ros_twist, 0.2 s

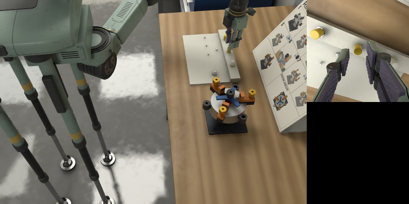R 757 149 83, 0 0 -100, 37 -93 0, 28. Base. Camera 409 -854 1009, 1 61 -79, 100 -6 -4

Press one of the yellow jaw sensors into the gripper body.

twist: {linear: {x: -0.008, y: -0.002, z: -0.084}, angular: {x: 0.00, y: 0.00, z: 0.00}}
gripper: {position: 0.028}
cmd_vel: {linear: {x: 0.000, y: 0.000}, angular: {z: 0.00}}
